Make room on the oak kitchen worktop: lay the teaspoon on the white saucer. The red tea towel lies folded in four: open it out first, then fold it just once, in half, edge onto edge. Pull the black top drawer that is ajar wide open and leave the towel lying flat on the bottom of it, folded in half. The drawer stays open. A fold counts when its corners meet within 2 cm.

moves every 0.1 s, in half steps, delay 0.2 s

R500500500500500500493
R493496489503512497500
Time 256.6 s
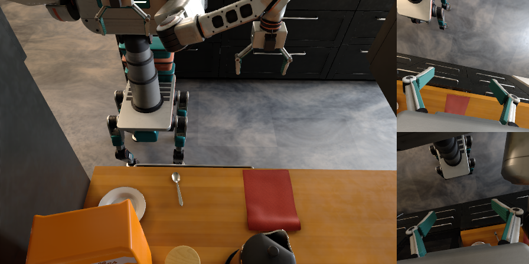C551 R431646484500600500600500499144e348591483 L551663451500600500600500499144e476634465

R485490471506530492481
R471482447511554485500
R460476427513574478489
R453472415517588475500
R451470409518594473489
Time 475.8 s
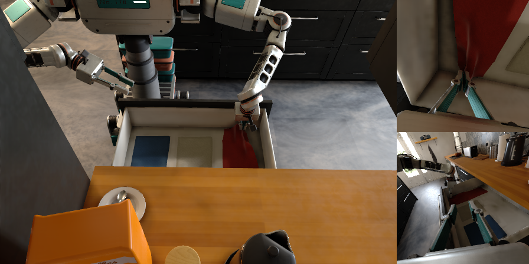C551 R428688461590536476473502404036e288679497 L548753467504596528400504501002e577660522

hold
L494494499
hold
hold
hold
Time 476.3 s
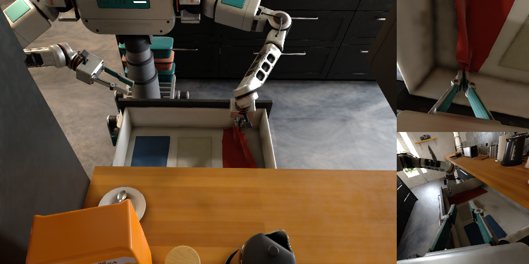C551 R428688461590536476473502404036e288679497 L543748467504596529400504502002e577659520

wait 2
L515508503504500499500
L530516505506500499500
L543524506508500498500
L547528505505500497500
L543528506503500497500
L540530505
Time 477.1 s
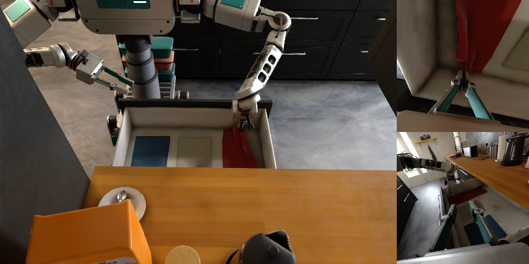C551 R428688461590536476473502404036e288679497 L547750468505595532400505502002e576660520

L536532506501500496500
L534532504
L532532503
L530530503499500496500
L521522501
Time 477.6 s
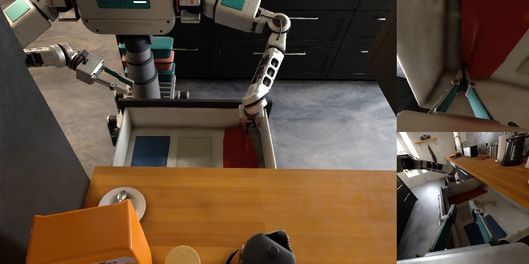C551 R428688461590536476473502404036e288679497 L555756469507594533400507502002e576662520

hold
L504506501
L502502501500500500500
hold
hold
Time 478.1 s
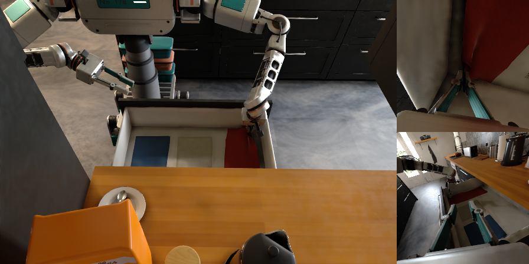C551 R428688461590536476473502404036e288679497 L558760469508594533400508502002e576663520

hold
L500500500500500500520
hold
hold
hold
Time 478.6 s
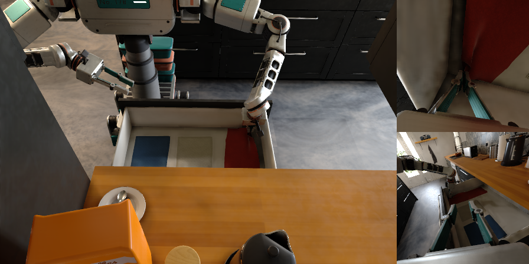C551 R428688461590536476473502404036e288679497 L558760469508594533400508502002e576663520

L500496498
L498480492
L496464484500500500497
L490456474494500499500
L479460464485500499495
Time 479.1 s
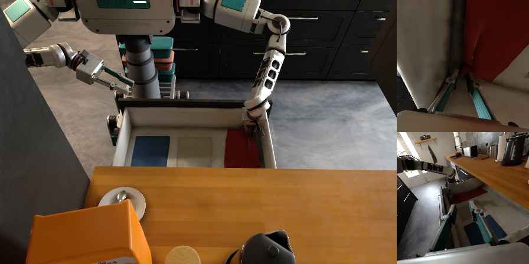C551 R428688461590536476473502404036e288679497 L558758468508594533400508502022e576662520

L468474452475502498500e505484503
L457490442464504496497
L450502438458504496500
L448510437456504496500
L457520449465504498500
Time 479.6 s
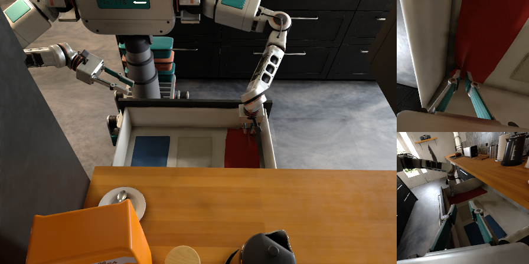C551 R428688461590536476473502404036e288679496 L552753459510598517400510502014e577660521

L466532463475502498500
L478544478485502499500
L485552487
L491550496
L493542498
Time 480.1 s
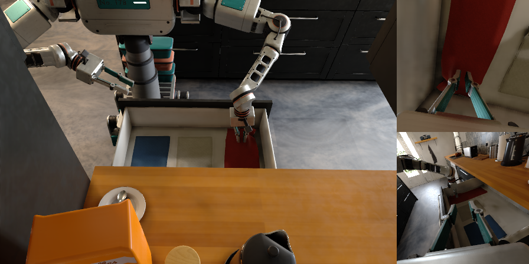C551 R428688461590536476473502404036e288679496 L546758452511599501401511501014e577662521

L496534499
L496526499
L491518496500496500500
L484510494500494500500
L477506491500492500500
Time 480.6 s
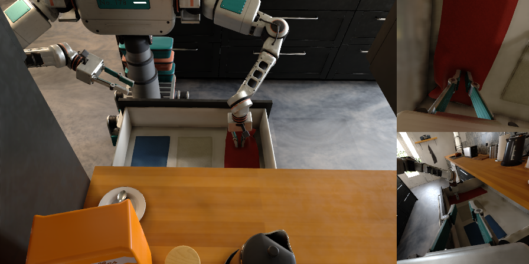C551 R428688461590536476473502404036e288679496 L544766452511599500401511502014e575665519

L473506490500492500500
L479506491
L486504495500496500500
hold
hold
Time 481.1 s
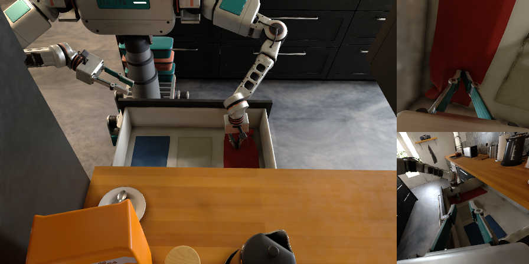C551 R428688461590536476473502404036e288679496 L541766450511599500401511497012e574667516

hold
hold
L500504500500500502513
L506504501499500504500
L515502501500500508527
L521502501500500510500
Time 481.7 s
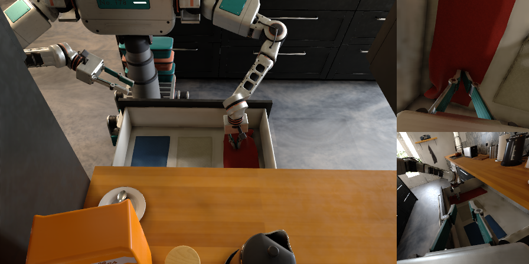C551 R428688461590536476473502404036e288679496 L540766450510599500401510496015e573667516

L523502503500500510517
L525502502500500508500
L523502503499500506511
L525504502499500506500
L523506503499500504510
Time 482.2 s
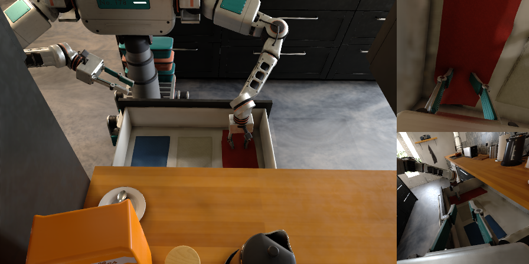C551 R428688461590536476473502404036e288679496 L544766450505600500400505496060e575666518

L523508503501500504500
L517506502501500504500
L515508501501500504500
L511508502
hold
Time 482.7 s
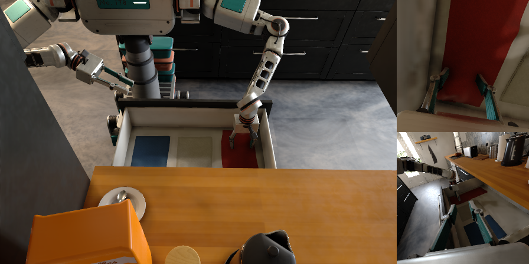C551 R428688461590536476473502404036e288679496 L548766450500600500400500497078e576665521

hold
hold
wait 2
L505486503
L505468505500496500497
L508458506498484499500
